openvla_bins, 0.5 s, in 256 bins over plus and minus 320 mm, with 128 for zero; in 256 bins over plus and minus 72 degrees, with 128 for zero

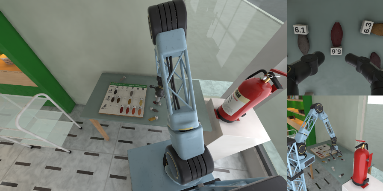R 144 40 1048, 0 62 78, 45 -70 56, 38, tips 0 -32 175, 30 124 157, 0 29 178, -30 122 159. Camera 916, 0 -62 -78

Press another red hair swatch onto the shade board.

131 129 128 128 126 126 63 128 128 128 128 128 128 128 128 128 128 128 128
